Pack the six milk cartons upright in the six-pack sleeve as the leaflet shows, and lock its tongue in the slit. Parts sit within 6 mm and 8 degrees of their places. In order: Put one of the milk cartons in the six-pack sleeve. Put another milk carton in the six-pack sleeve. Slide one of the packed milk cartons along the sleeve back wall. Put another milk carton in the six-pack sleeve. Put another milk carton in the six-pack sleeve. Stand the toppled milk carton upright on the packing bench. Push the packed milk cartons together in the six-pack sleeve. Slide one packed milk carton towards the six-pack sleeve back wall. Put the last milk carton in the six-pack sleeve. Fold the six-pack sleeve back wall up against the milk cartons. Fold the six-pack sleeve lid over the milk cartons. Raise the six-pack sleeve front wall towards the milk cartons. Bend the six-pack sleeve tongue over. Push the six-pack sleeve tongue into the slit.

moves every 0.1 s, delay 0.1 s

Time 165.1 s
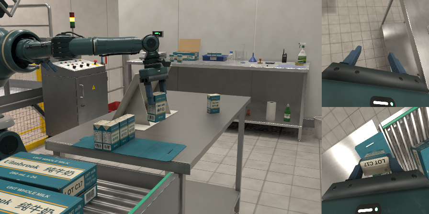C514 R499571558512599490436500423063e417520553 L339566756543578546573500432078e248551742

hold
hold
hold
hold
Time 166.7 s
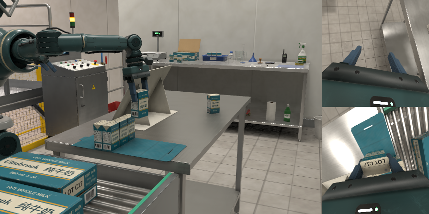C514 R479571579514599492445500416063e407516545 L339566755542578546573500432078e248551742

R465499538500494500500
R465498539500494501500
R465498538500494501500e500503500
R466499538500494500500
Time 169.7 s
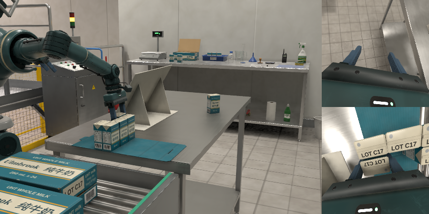C514 R459602603515599493458500409063e413518549 L339566755542578546573500432078e248551742

R500503500
R500499500
hold
hold
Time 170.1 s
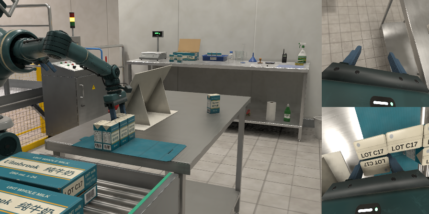C514 R459602603515599493459500409063e413518550 L339566755542578546573500432078e248551742

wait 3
R501499500
R501499501
R501499501
R501499501
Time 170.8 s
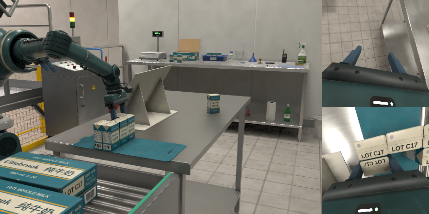C514 R459602603515599493458500409063e413518550 L339566755542578546573500432078e248551742

hold
hold
hold
R500500500500500500514
R500500500500500500513
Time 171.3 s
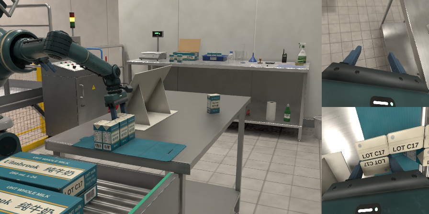C514 R459602603515599493458500409063e413518550 L339566755542578546573500432078e248551742

hold
hold
hold
hold
R499493501
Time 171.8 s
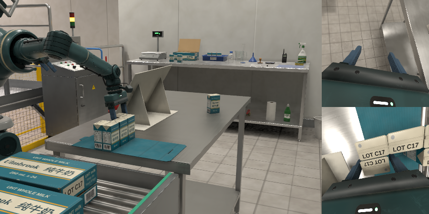C514 R459602603515599493458500409076e413518550 L339566755542578546573500432078e248551742

R498485501
R496476502
R495471501
R498468497500497500500
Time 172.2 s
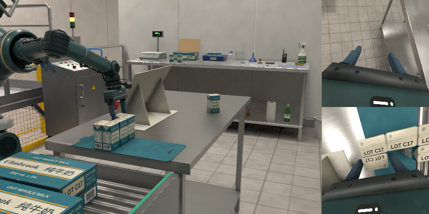C514 R458596604515599493458500409076e411517548 L339566755542578546573500432078e248551742

R505469490500494500500
R515477480500489500500
R524486471500485500503e487499491
R528491466500483501500
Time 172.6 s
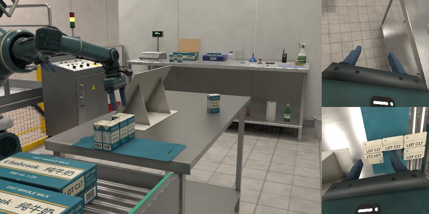C514 R461584600516599495467500406076e406514545 L339566755542578546573500432078e248551742

R529493464500483501495
R530493464500482500500
R530492464500482499500
R530492464500482499500e502506500
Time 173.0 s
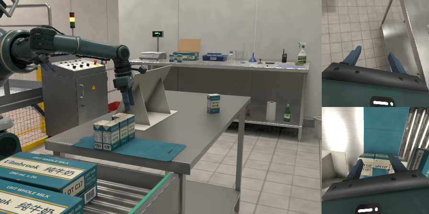C514 R475580584515599500495501400074e403514543 L339566755543578546573500432078e248552742

R530492464500482500500
R530493465499482500500
R528493467499483500503
R524493471500485500500
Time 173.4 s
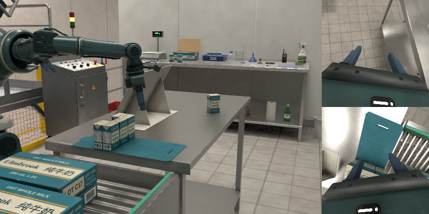C514 R488577569515599504520501402074e407517545 L339566755543578546573500432078e248551742

R520494475500487499495
R515495482499491499500
R510497488499494500500
R505499493499496500500
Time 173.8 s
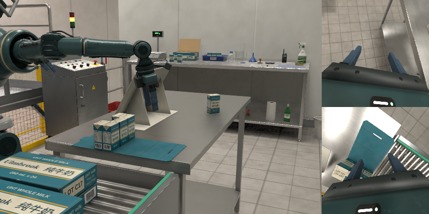C514 R495575560514599506536501407071e412519549 L339566755542578546573500432078e248551742

R502500498
hold
hold
hold
hold
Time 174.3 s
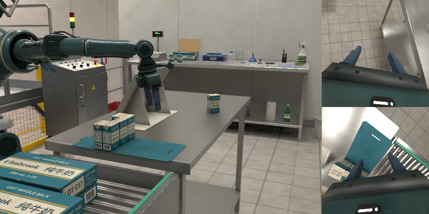C514 R496575559514599506539500408071e412519549 L339566755542578546573500432078e248551742

B501500500
B506501500
B513502500
B520503500
B526504500
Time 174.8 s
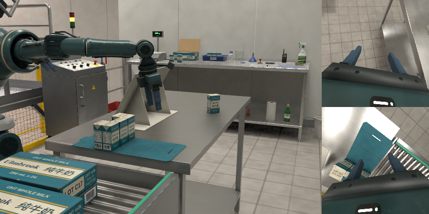C514 R498575562514599506538500408071e414519553 L341566758543578546573500432078e250551746

B532505500
B538505500
B544506500
R501500501 B550507500
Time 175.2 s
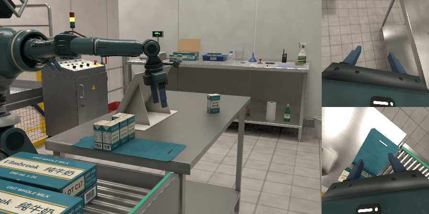C514 R504574575514599506538500408071e421519567 L347566771543578546573500432078e257551760

B554508500
B558509500
B562509500
B566510500
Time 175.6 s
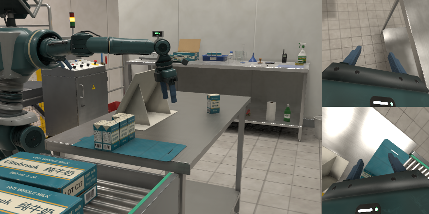C514 R514574596514599506539500408071e432519590 L357566793542578546573500432078e267551782

B569510501
B572510501
B573510500
B573511500
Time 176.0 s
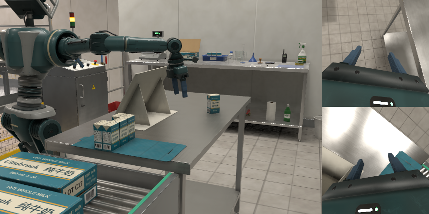C514 R528574624514599506539500408071e445519617 L370566820542578546573500432078e280551810

B573511500
B574511500
B573510500
B572510500
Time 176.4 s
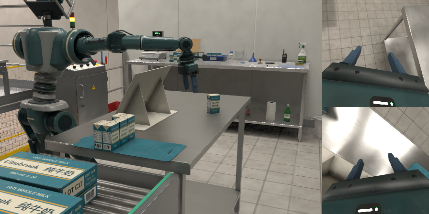C514 R539574649514599506539500408071e455519639 L382566845542578546573500432078e291551831

B569510500
B567510500
B563509500
B559509500
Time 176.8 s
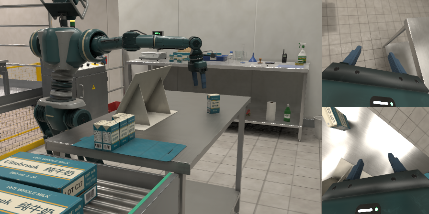C514 R554574679514599506539500408071e471519672 L396566875542578546573500432078e307551865

B555508500
B551508501
B545507501
B540506500
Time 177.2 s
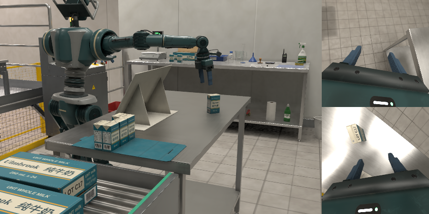C514 R564575701514599506539500408071e481519692 L406566897542578546574500432078e316551884

B534504500
B527504500
B521503500
B515502500
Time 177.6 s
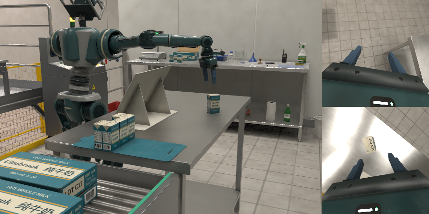C514 R570575713514599506539500408071e486519703 L412566909542578546574500432078e321551896

B508501500
hold
hold
hold
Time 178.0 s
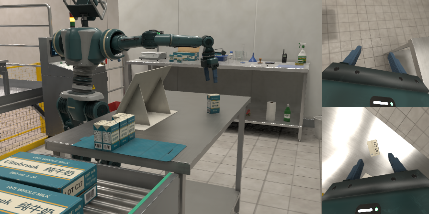C514 R571575715514599506539500408071e487519705 L414566911542578546574500432078e322551897

hold
hold
R502509503
R505518505499499501500
